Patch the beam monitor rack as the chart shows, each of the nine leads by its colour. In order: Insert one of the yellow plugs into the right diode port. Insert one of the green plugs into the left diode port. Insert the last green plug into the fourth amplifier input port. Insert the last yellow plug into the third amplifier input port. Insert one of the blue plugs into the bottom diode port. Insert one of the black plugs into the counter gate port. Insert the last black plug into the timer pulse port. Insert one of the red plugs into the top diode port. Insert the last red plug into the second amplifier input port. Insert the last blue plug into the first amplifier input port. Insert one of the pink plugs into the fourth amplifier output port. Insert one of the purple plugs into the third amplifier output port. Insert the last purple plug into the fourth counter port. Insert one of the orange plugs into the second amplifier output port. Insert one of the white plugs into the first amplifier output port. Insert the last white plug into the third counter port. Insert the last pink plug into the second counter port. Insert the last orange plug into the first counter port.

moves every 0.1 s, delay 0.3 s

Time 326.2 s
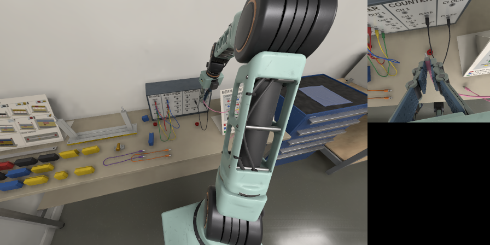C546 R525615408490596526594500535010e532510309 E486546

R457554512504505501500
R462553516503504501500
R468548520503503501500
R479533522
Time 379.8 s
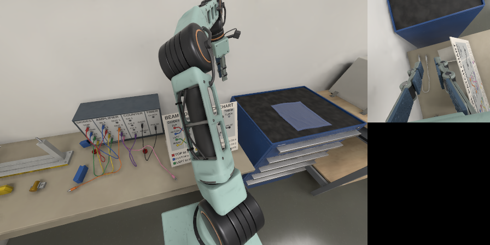C546 R549579414537593509523500403028e502525324 E486546

R501511502
R501524505
R501540509
R502550512
R503558513
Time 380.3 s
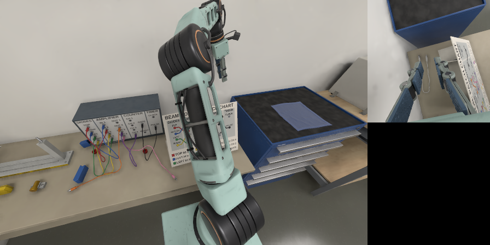C546 R549582415537593508523500403028e502525324 E486546

R503559514
R502561513
R502561513
R503559512
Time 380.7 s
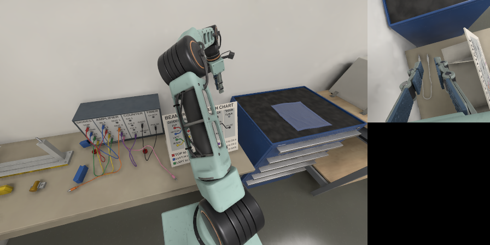C546 R551604420537593508523499403028e500531329 E486546

R502556511e498528518
R501543508e497523513
R500529504
R500514501
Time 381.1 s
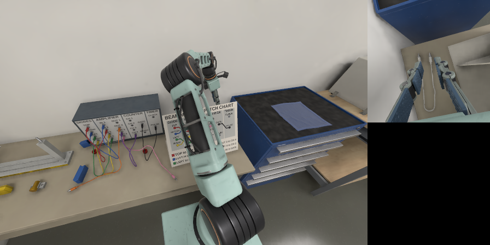C546 R552633425537593508523499403028e499545340 E486546

R500504500
hold
hold
R504510500500503500500
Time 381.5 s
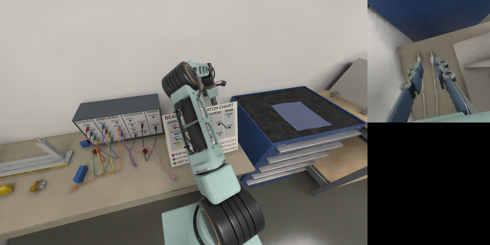C546 R552641427537593508523500403028e498549342 E486546

R508523500500506500500
R509540501500507500500
R508549501501507500500
R507551500500505500500
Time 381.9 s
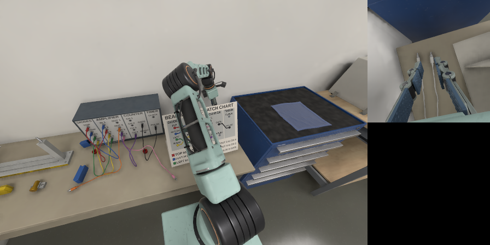C546 R553646426537593507519500402028e499553344 E486546

R506543500
R504529500
R501515500501500501500
R500506500
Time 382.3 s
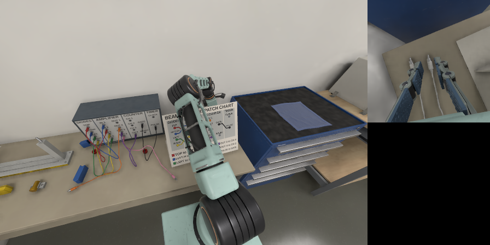C546 R556664426538593504512499401028e501563348 E486546

R501502500
hold
hold
R500499500
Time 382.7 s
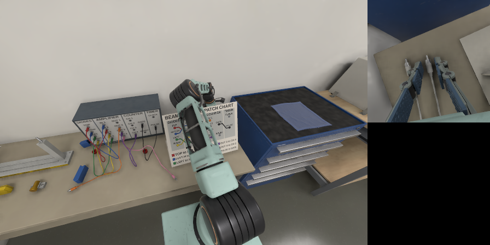C546 R557670427537593504512500401028e502567350 E486546

R500496500
R498496499
R497498499
R498502500
R499504500
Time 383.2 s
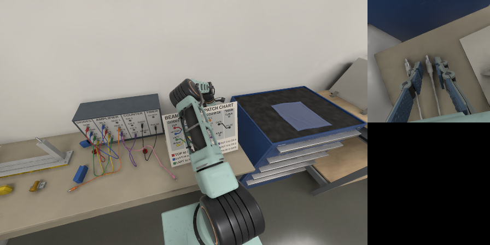C546 R557669426537593504512500401028e502566350 E486546

R500503500
hold
R500500500500500500472
hold
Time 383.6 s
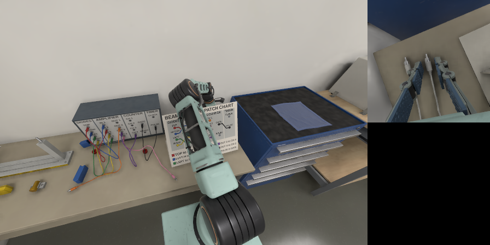C546 R556670426537593504512500401028e501567350 E486546

hold
hold
hold
hold
